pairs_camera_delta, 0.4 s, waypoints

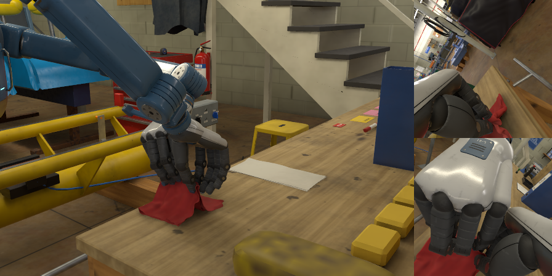R -30 118 1065, 1 96 30, 62 -24 75, 0, tips 24 62 173, 30 82 178, 6 76 175, -17 76 173, -39 78 155. L -100 102 1115, 19 98 0, 64 -13 76, 0, tips 20 -55 178, 30 -73 179, 6 -72 178, -18 -71 173, -39 -72 155. Camera 1345, -1 -96 -28

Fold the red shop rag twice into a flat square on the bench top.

R: position x=-1 y=+11 z=+3 rotation rx=+0.0 ry=-0.4 rz=-0.1 thumb thumb_x=+1 thumb_y=+17 thumb_z=-8 index index_x=-2 index_y=-15 index_z=-6 middle middle_x=+0 middle_y=-3 middle_z=-2 ring ring_x=+0 ring_y=+1 ring_z=+0 little little_x=+0 little_y=+1 little_z=+0 | L: position x=+0 y=+11 z=+3 rotation rx=+0.2 ry=+0.1 rz=-0.2 thumb thumb_x=+2 thumb_y=-18 thumb_z=-6 index index_x=-1 index_y=+9 index_z=-3 middle middle_x=+0 middle_y=+3 middle_z=-1 ring ring_x=+0 ring_y=+0 ring_z=+0 little little_x=+0 little_y=+0 little_z=+0
